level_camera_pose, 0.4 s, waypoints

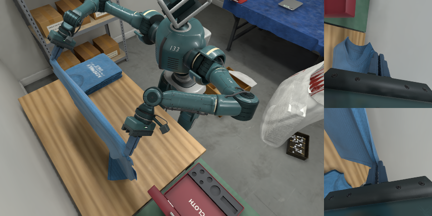R -527 646 797, -55 69 -48, -53 -73 -44, 4. L -114 647 304, -41 66 -63, -55 -73 -41, 3. Base. Camera 1871, 0 80 60, 100 0 0
R368662449445569452447427456004 L472662326459566437445427459003 B500500500

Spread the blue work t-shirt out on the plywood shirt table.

R380678459449574456443433453001 L483677335463572441441433455000
